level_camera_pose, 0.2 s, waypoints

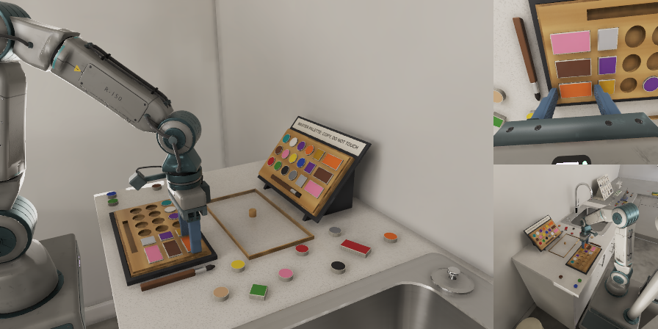R -131 413 659, 0 100 0, -42 0 91, 61. Base. Camera 447, -1 36 93, 100 4 0
R467603415500600500458500591061 B500500500

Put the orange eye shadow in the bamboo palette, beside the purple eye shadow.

R467602415500600500458500591070
